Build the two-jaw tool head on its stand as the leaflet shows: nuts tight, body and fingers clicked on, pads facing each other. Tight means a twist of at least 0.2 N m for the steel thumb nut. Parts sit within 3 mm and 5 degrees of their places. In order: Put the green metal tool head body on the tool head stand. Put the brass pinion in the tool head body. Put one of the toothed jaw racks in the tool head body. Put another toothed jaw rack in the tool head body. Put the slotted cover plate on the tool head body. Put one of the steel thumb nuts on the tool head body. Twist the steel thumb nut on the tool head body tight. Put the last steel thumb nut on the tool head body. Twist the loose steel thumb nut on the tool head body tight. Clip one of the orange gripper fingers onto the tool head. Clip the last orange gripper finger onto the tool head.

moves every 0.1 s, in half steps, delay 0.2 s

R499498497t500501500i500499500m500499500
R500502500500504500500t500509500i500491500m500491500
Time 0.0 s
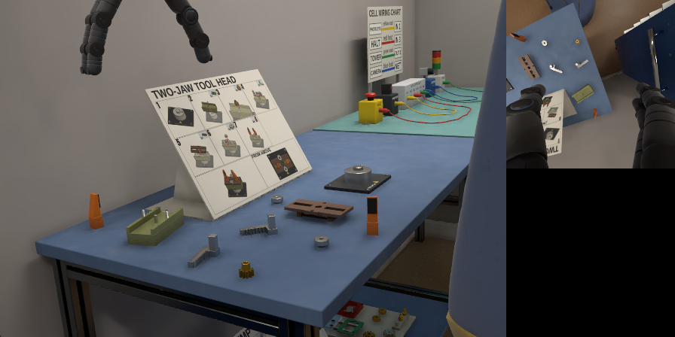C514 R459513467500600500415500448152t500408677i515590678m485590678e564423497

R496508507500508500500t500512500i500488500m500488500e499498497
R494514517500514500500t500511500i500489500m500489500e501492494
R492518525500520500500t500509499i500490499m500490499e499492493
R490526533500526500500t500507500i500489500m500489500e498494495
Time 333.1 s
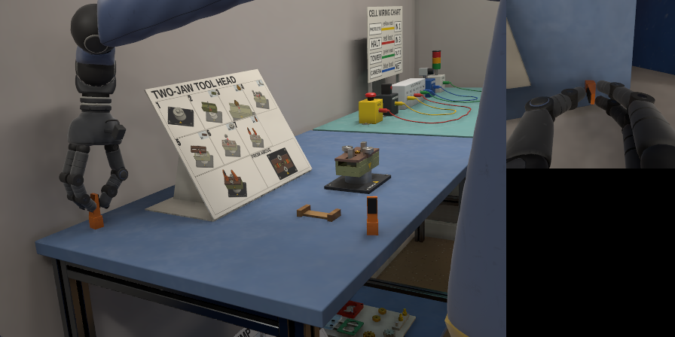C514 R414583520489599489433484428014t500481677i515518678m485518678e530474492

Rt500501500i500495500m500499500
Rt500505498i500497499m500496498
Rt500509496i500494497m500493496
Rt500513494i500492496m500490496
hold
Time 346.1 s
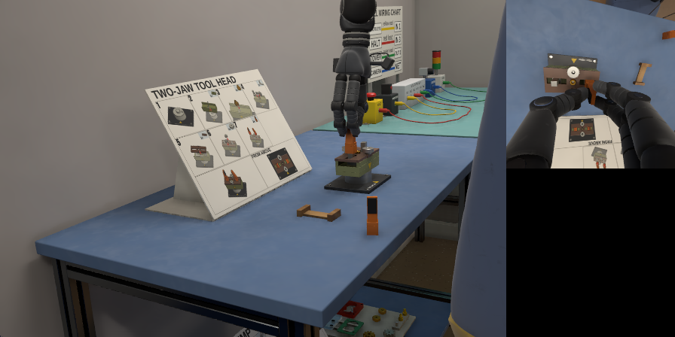C514 R550563559490598486449482416005t500486676i515513677m485513678e660449536

R500500496
R499502497
hold
R499500497
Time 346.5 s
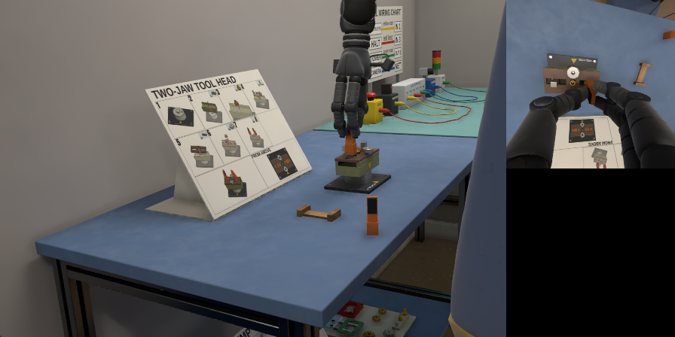C514 R551564559490598486449482416005t500486676i515513677m485513678e660449536

R499500497
R499502497
R499502497
R499496497
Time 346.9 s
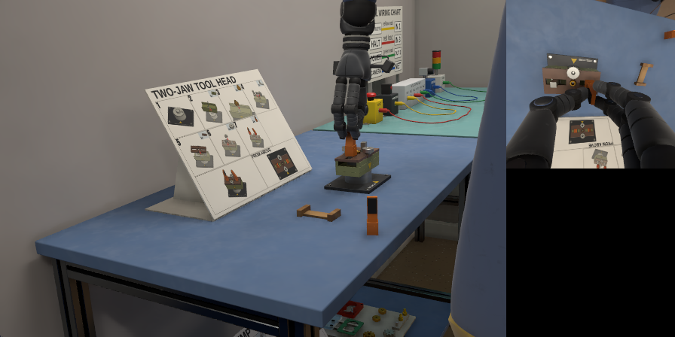C514 R550564559490598486449482416005t500486676i515513677m485513678e660450537

R499496497
hold
hold
hold
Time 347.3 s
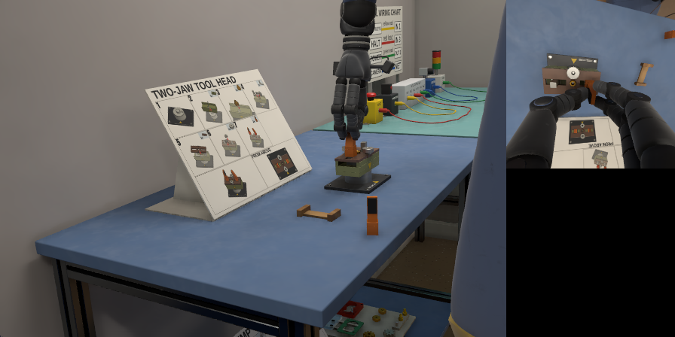C514 R550565559490598486449482416005t500486676i515513677m485513678e660450537

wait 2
R499498497
R499502497
R499504497
hold
R501504498
hold
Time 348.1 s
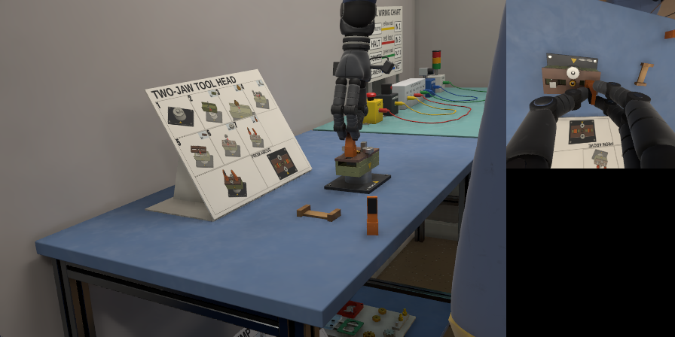C514 R550565559489598486449482416005t500486676i515513677m485513678e660450537

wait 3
R499502497
R499500497
R499496497
R500494496
R500492496
hold
R499492497
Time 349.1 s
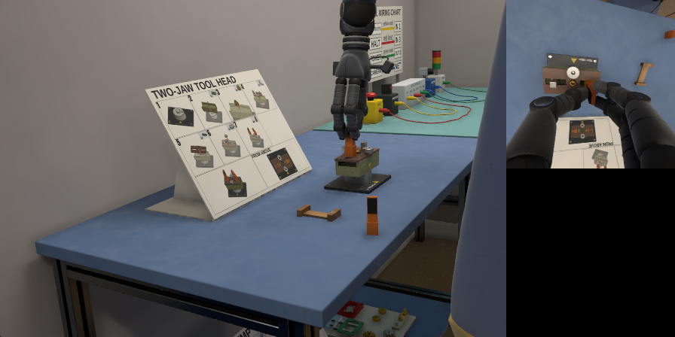C514 R550565559490598486449482416005t500486676i515513677m485513678e660450537

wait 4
R499496497
R499498497i500487495m500483492
hold
hold
hold
Rt500509497i500493498m500491497
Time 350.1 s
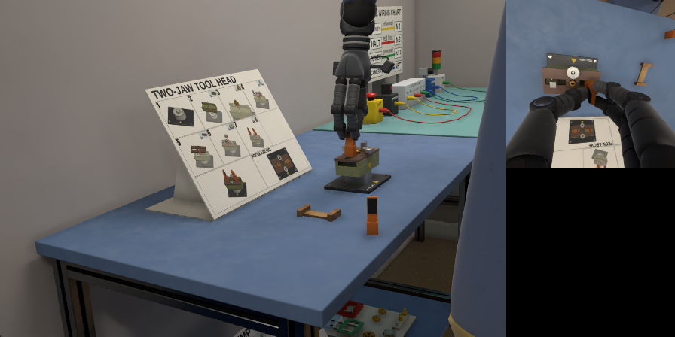C514 R550565559489598486449482416005t500486676i515513677m485513678e660450537

Rt500499500i500499500m500499500
Rt500498500i500501500m500501500
R501498498t500497500i500503500m500503500
Rt500497499i500504499m500504499
Rt500494500i500507500m500506500
Ri500507500m500506499
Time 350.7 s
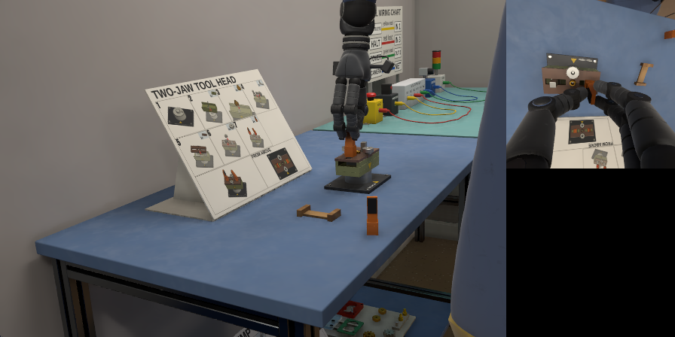C514 R550565559490598486449482415009t500483677i515515678m485516679e660450537

Ri500506501
Ri500502500m500502500
Rt500499500
Ri500499500m500499500
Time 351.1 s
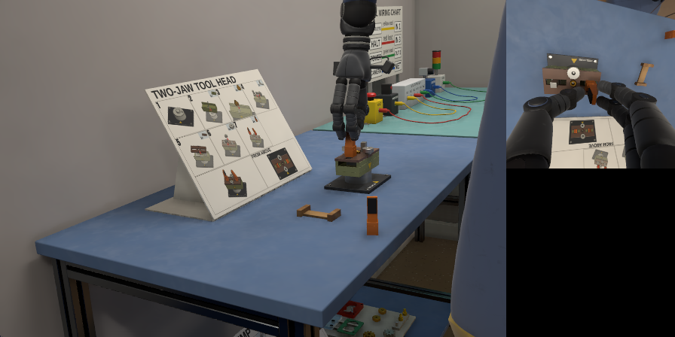C514 R551565560490598486449482416020t500478676i515521678m485521678e661450537

Rm500499500
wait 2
R499494497
R499488497
R497482496
R498476495
R500472496
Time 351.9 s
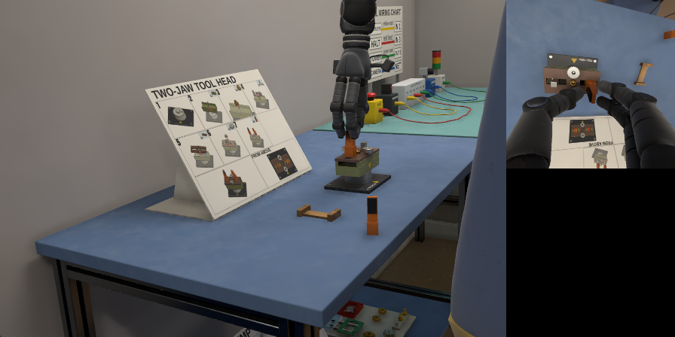C514 R550564560490598486449482416022t500477677i515522678m485522678e661450537

R499468497
R498468499e496486494
R499470497e496484494
R499474497
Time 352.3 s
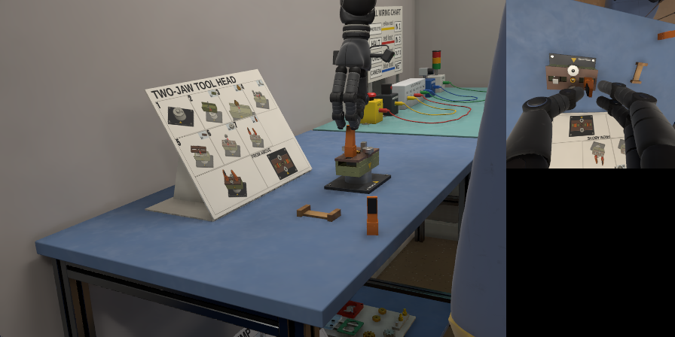C514 R550558559489598486449482416022t500477677i515522678m485522678e661448536

R499482497
R499488497
hold
hold
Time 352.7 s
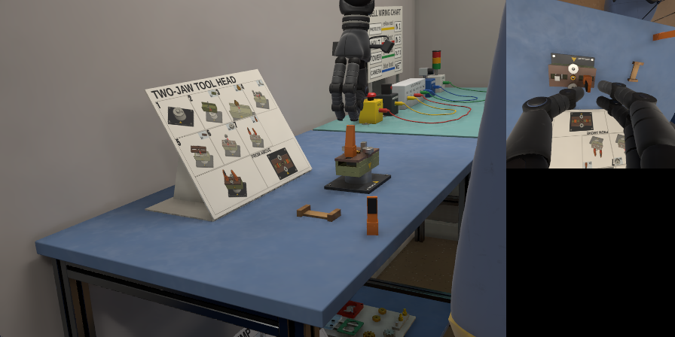C514 R550554559489598486449482416022t500477677i515522678m485522678e661445534

hold
R499494493500494500500t500496500i500504500m500504500
R498492486501486498500
R499490479501478498500
R498488474501472498500
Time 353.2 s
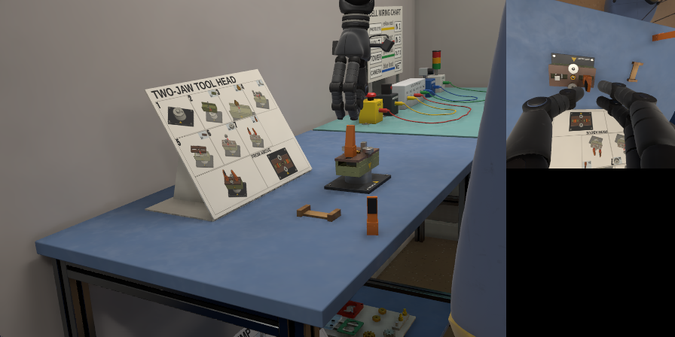C514 R550553559490598486451482415023t500476677i515522678m485522678e661444534

R499488470502468496500
R498488468502464496500
R497492467501462498500e478478491
R496494469500462500500
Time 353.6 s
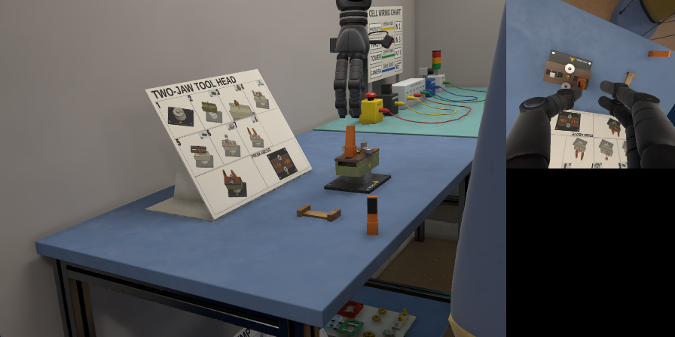C514 R550551554494599485468484406030t500473677i515525678m485525678e658441533

R496496469500464500500
R498500468500464500500
R497502467501462498500
R496500469501462498500
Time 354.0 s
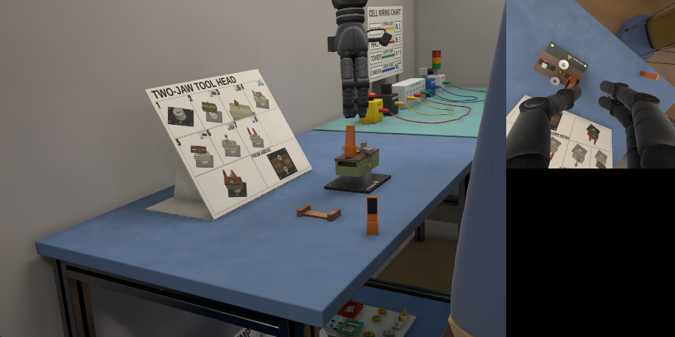C514 R550550549498599485493485401030t500473677i515525678m485526678e654436531

R495500466500462500500e477484493
R495500466500462500500
R495498466500462500500
R497500467500464500500
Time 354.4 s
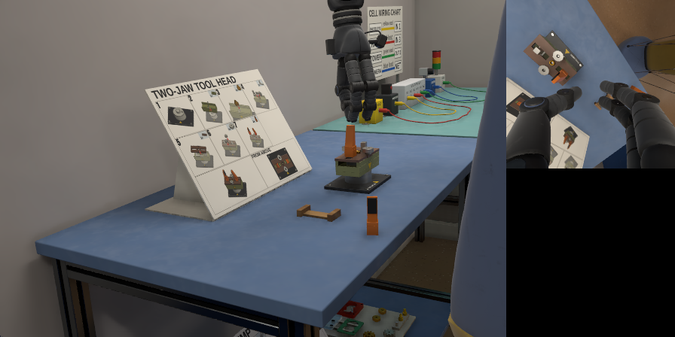C514 R549552541504599485524485404030t500473677i515525678m485526678e649432529

R496502469500464500500
R496502469500462500500
R497500467500462500500e478484491
R497498467500464500500e479482489
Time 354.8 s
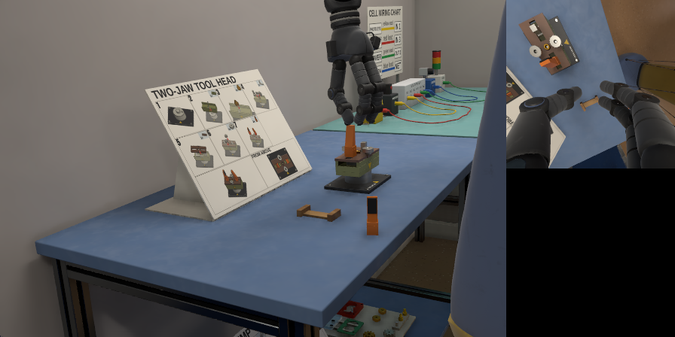C514 R549552535508599487550485415030t500473677i515525678m485526678e645429527

R495498466500464500500e478484491
R495500466500462500500
R497500467500462500500
R497500467498462499500
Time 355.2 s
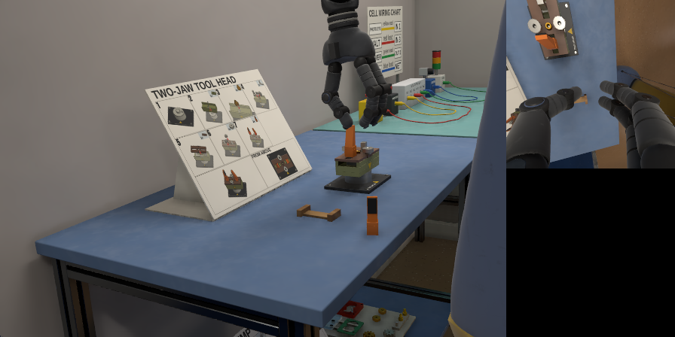C514 R548553529511599489569485429030t500473677i515525678m485526678e641425525

R496500469500464500500
R497502467500464500500
R497504467500462500500e480488490
R497506467500462500500e479486489
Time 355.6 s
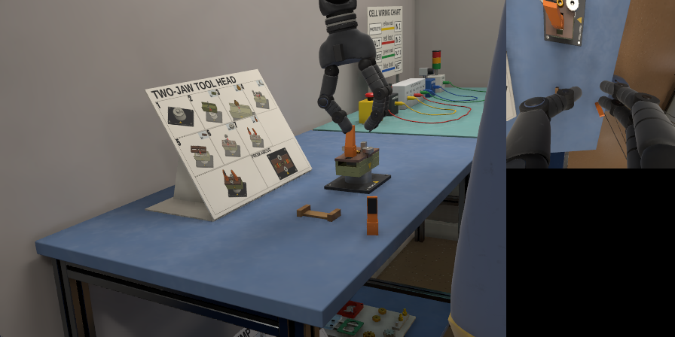C514 R548553523513599493586485452030t500473677i515525678m485526678e637422523

R498506468500462500500
R498506470500464500500
R498506470500464500500e494520512
R498504470500462500500e497528519
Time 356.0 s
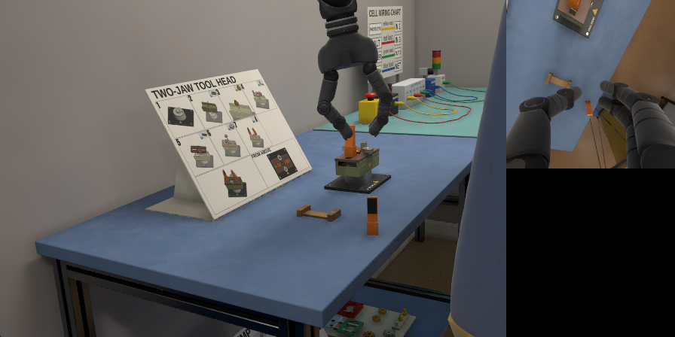C514 R547555516515599497596485478030t500473677i515525678m485526678e633419520

R499506470500462500500
R498506468500464500500
R498506465500464500500
R498504468500462500500
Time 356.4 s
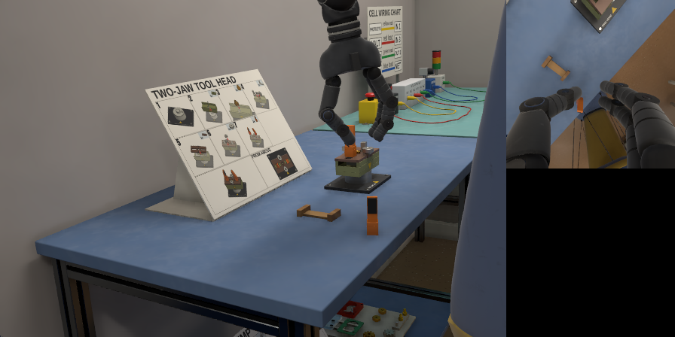C514 R547557510515599502598485510030t500473677i515525678m485526678e631421522

R499506470500462500500
R499506470500462500500e486492493
R498506470500464500500e484490492
R498504470500464500500
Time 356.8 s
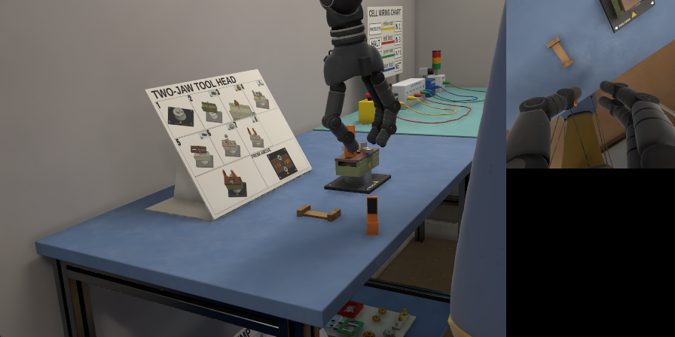C514 R547559503514599506592485537030t500473677i515525678m485526678e628419520

R500506469500462500500
R499506470500462500500
R498508468500462500500
R496508469500462500500
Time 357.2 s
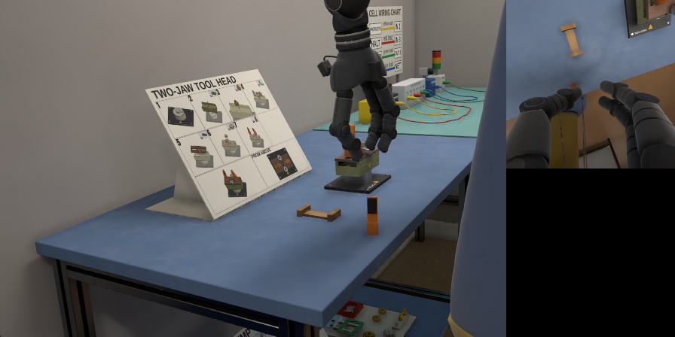C514 R547560498512599510580484558030t500473677i515525678m485526678e624417518

R498508470500464500500e489498495
R499510470500464500500e491498495
R501516471500464500500e489506503
R499520475500466500500e487512509
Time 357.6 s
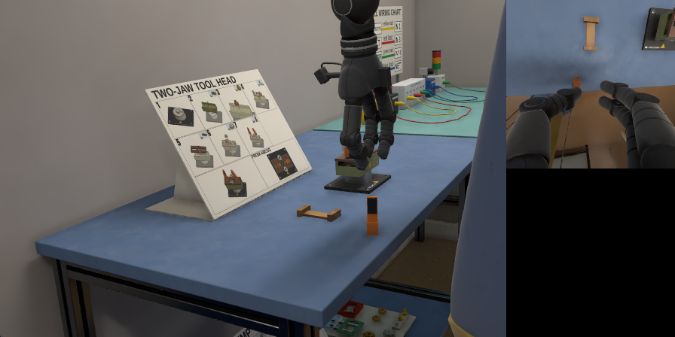C514 R546563491509599513557484581030t500473677i515525678m485526678e621416517

R499514484498478499500e494512508
hold
hold
hold
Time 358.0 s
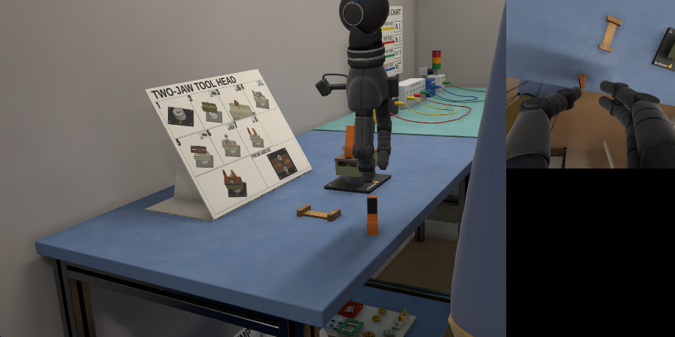C514 R546566487506599515537484592030t500473677i515525678m485526678e618417517

R500512491500488500500
R498526486500476500500
R498528486502476501500
R499520488500482500500
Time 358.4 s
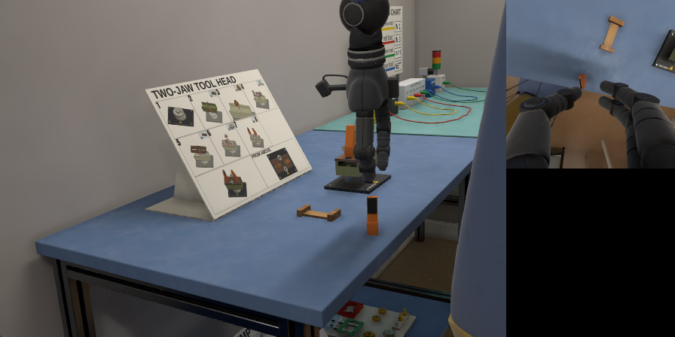C514 R546567487506599514536485592030t500473677i515525678m485526678e617418518

R501508494
R500500496
hold
hold
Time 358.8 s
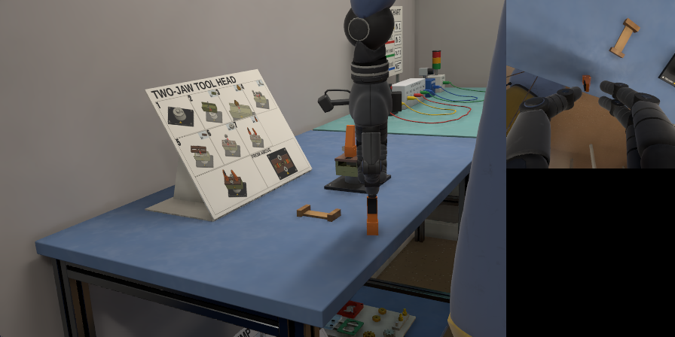C514 R546572485503599515521485597030t500473677i515525678m485526678e615421519

hold
hold
hold
R500500500
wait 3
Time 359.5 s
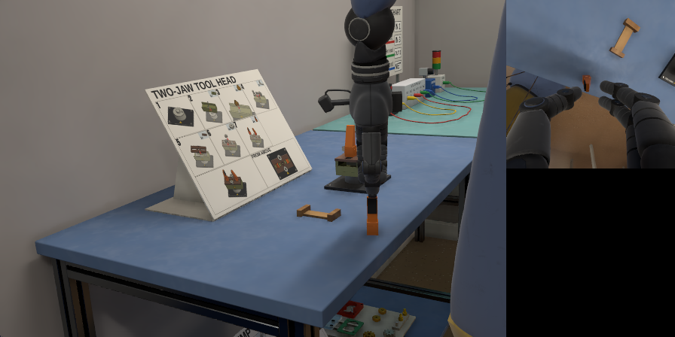C514 R546572485503599515521485597030t500473677i515525678m485526678e615421519

R498502495t500505500i500495500m500495500
R498508495502498501500
R498516495t500505500i500495500m500495500
R498520495t500503499i500498499m500498499e486514506
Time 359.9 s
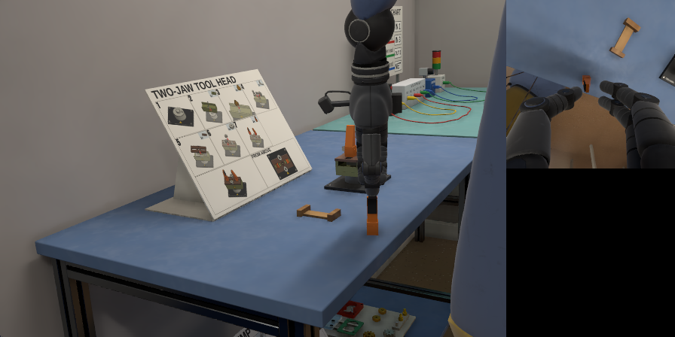C514 R546573485503599515521485597026t500475677i515524678m485524678e614421520

R496524495t500508497i500494498m500494498
R496524495t500503499i500498499m500498499
R500524496t500505498i500495499m500496499
R502522496t500507498i500494499m500494499
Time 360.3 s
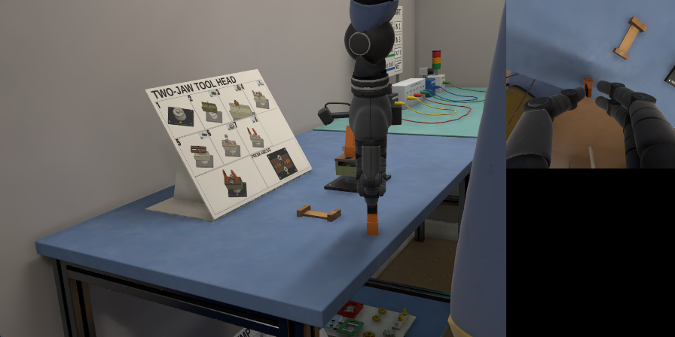C514 R546578484503599516520484597014t500482675i515518677m485519677e610424521

R501516498t500496502i500502502m500502502
R499510497i500504502m500503502
R499506497t500492503i500505502m500505502
Rt500497501m500502500
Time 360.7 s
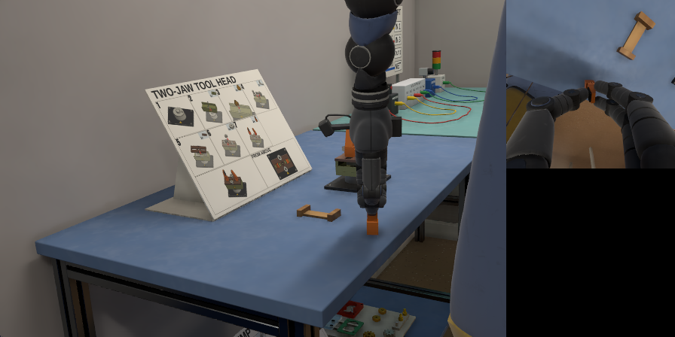C514 R546583484503599516520484597011t500483675i515516677m485517677e608428523

Ri500501500
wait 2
R499494497497500501500
R499492497496500500500
R501490498495500502500
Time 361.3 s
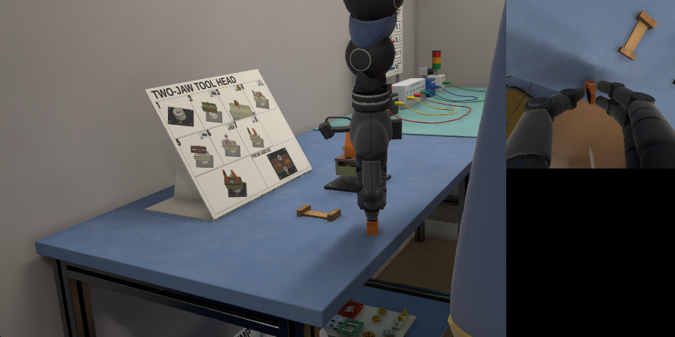C514 R546584484503599516520484597019t500478677i515520678m485520678e607429523

R501492498495500502500
hold
hold
hold
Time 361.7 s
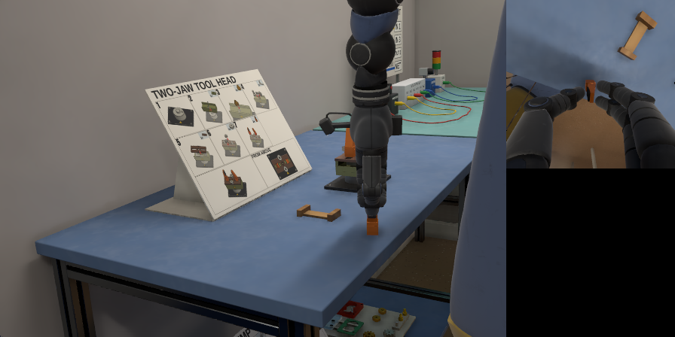C514 R546582484502599512520488597019t500478677i515520678m485520678e612429524

Rt500506500i500494500m500495500
hold
hold
Rt500506500i500494500m500495500
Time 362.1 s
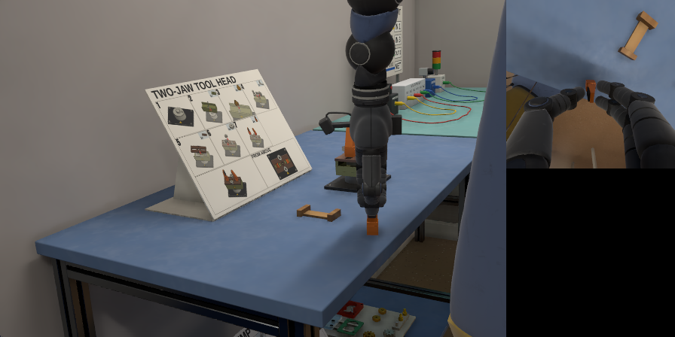C514 R546582484502599511520488597019t500478677i515520678m485520678e612429525

Rt500501500i500494500m500495500
Rt500502499i500498499m500499500
Rt500506497i500496497m500497498
Rt500511495i500494496m500495497
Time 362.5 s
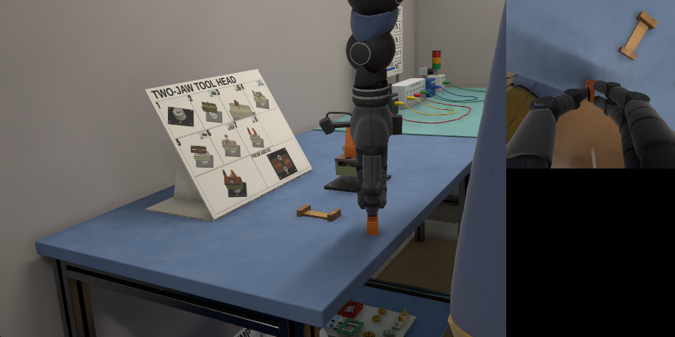C514 R546582484502599511520488597007t500484678i515514679m485514679e612429525

Rt500513494i500491496m500492496
Rt500512495
Rm500492497
hold
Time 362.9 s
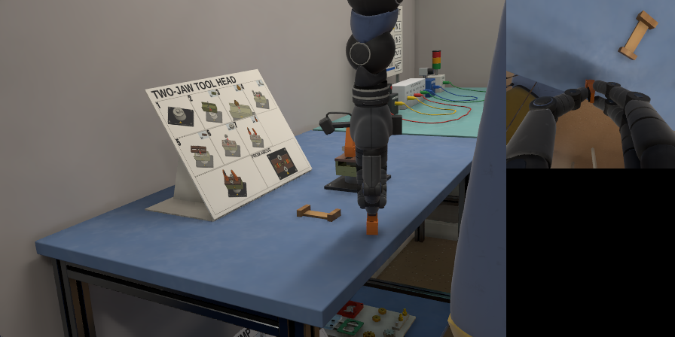C514 R546582484502599511520488597005t500486676i515513678m485514678e612429525

hold
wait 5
R499492497t500516493i500487495m500488495
R499488497t500518492i500486494m500486494
R499484497
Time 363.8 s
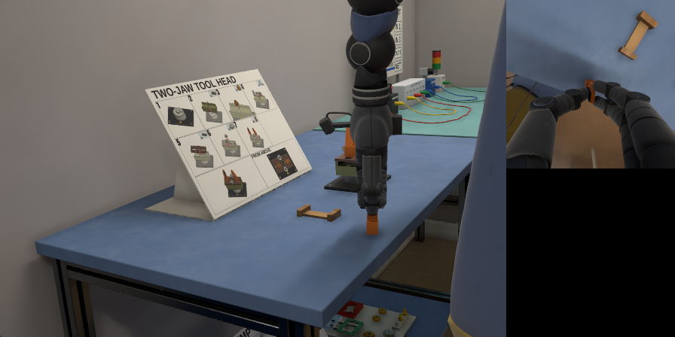C514 R546582484502599511520488597005t500486676i515513678m485514678e612429525

R499482497m500485494e510486494
R499478497i500490496
R499478497
R499484497
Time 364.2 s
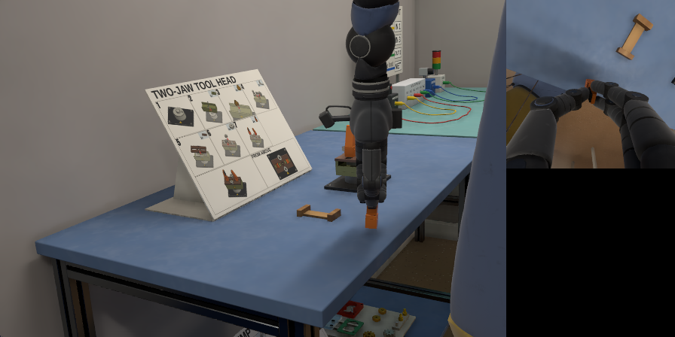C514 R546579484502599512520488597002t500487676i515509676m485514678e614427523

R499488497
hold
hold
hold
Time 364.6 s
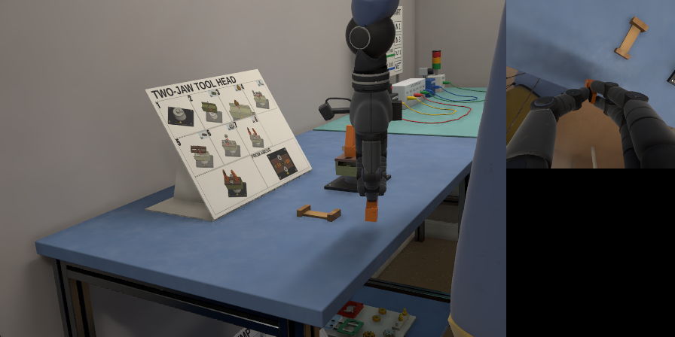C514 R546576484502599511520488597002t500487676i515509677m485514678e615424522

hold
hold
Ri500491496m500484493
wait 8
Ri500492497
R500492500
R503484508
R504474518
R507464526
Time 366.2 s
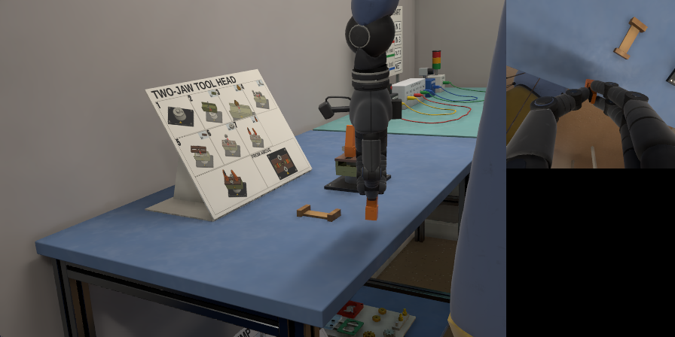C514 R546575485502599511520488597002t500488676i515509677m485514678e616424522

R510460534
R511458539m500483492e556484492
R512462547501502498500
R515470550501504498500
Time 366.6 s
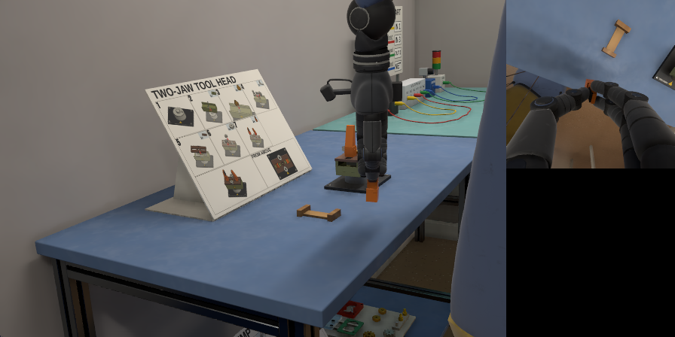C514 R548568491502599511520489597002t500488676i515509677m485514678e625421521

R517478554501506498500
R519482559502506496500
R523484561502506496500e549532523
R522486558501508498500e551540528
